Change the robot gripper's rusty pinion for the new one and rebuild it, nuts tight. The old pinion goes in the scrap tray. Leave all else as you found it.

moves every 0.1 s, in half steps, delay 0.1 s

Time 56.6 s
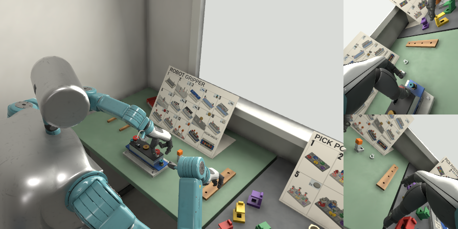C534 R536714445500600500574500567096t515488623i521606624m504606625e511711372 L493717497499600500407499464017t516476624i515431625m506457575e412677536

L473498532t498500500
L481500546t498502500
L476502551
L510504542i499508499
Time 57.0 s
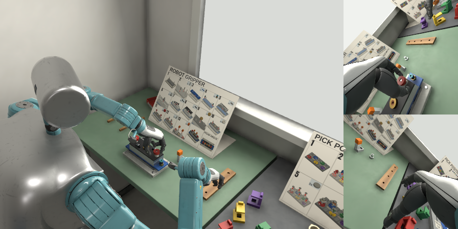C534 R536714445500600500574500567096t515488623i521606624m504606625e511711372 L486716503500600500407500464020t516475624i515424626m506457575e404676539

L552502528i500508499e528490492
L553500498i500502500
L525500467
L517498454
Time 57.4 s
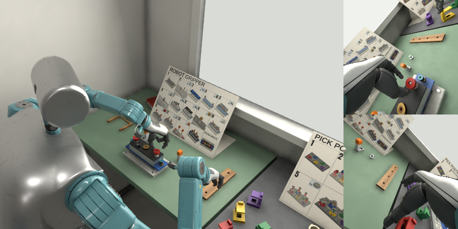C534 R536714445500600500574500567096t515488623i521606624m504606625e511711372 L493717506499600500407499464019t510478624i515432625m506457574e410675537

L522498451t508496500i500499500
L489498456t511490500
L450498472t509487499
L447498504t502496499
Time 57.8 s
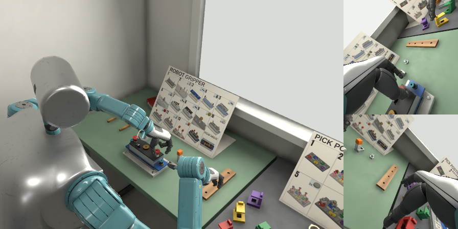C534 R536714445500600500574500567096t515488623i521606624m504606625e511711372 L492716497499600500407499464018t516476625i515430625m506457574e412677536

L471498532t499500500
L479502545t497502500i499502500e459490520
L476504549i499506499e459488520
L509502536i500510499
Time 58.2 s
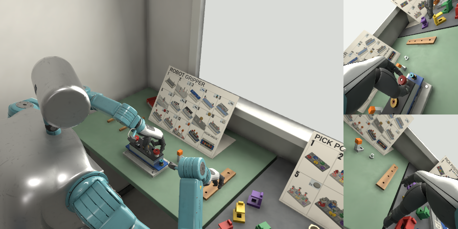C534 R536714445500600500574500567096t515488623i521606624m504606625e511711372 L486716503500600500407500464019t516475624i515424626m506457575e404675540

L553500524i500507499
L553500498i500501500
L527498470i500499500
L521498457
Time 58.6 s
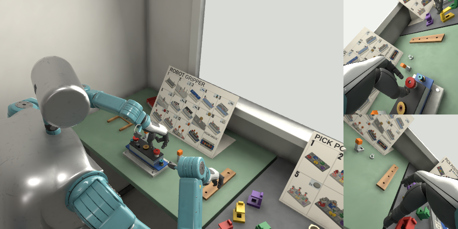C534 R536714445500600500574500567096t515488623i521606624m504606625e511711372 L492716506499600500407499464019t511478624i515432625m506457574e410675537

L525500453t506495500
L492502460t507490499
L450502472t503492499e478502511
L449500502t500498500
